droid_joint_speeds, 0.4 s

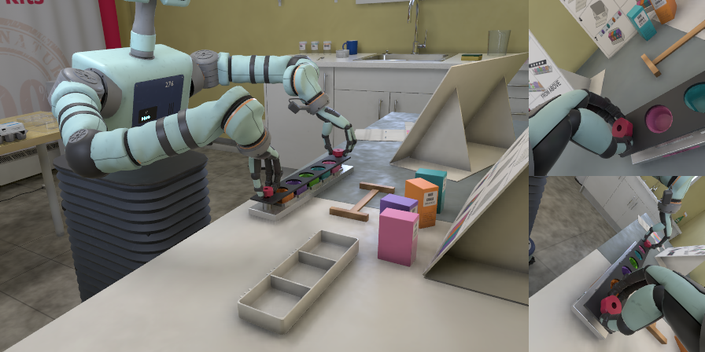R joints 75 51 -35 75 132 -105 -23, 608 -182 57, 0 -1 -100, 0 100 -1, 23, tips 12 22 104, 20 58 105, 5 58 105. L joints 92 52 -67 99 84 -105 116, 627 131 57, -1 1 -100, -97 -26 1, 23, tips 13 -24 104, 20 -59 105, 5 -59 105. Torso joints 130. Base. Camera 1070 -880 384, -52 79 -33, 84 54 -5

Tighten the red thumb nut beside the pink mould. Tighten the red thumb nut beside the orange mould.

[-0.22, 0.39, -0.17, 1.06, -1.60, 0.90, 2.48, 0.91, 0.003, 0.004, -0.001, -0.001, -0.004, -0.003, 0.000, -0.003, -0.001, -0.41, 0.23, 0.49, -0.22, 0.45, 1.30, -3.24, 0.91, 0.000, -0.002, -0.002, 0.000, 0.002, -0.002, 0.000, 0.000, 0.000, 0.001, 0.000, 0.000, 0.000]
